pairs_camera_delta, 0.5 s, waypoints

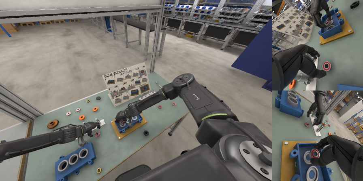R -105 229 665, 0 70 72, -98 -15 15, 29, tips 13 18 104, 20 60 106, 6 60 105, -9 36 47, -18 35 43. L -283 285 630, 0 70 71, -46 63 -62, 48, tips 13 -9 105, 20 -69 106, 5 -69 105, -8 -34 56, -18 -33 50. Base. Head -20 45. Camera 1563, 0 -70 -71

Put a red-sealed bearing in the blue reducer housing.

R: position x=+2 y=+11 z=+10 grip=-15 thumb thumb_x=+0 thumb_y=+12 thumb_z=-2 index index_x=-1 index_y=-6 index_z=-1 middle middle_x=+0 middle_y=-6 middle_z=-2 ring ring_x=+0 ring_y=-1 ring_z=+0 little little_x=+1 little_y=-1 little_z=+1 | L: position x=+0 y=+0 z=+0 grip=+1 thumb thumb_x=+0 thumb_y=+1 thumb_z=+0 index index_x=+0 index_y=+0 index_z=+0 middle middle_x=+0 middle_y=+0 middle_z=+0 ring ring_x=+0 ring_y=+0 ring_z=+0 little little_x=+0 little_y=+0 little_z=+0 | base forward=+0 left=+0 turn_left=+0.0
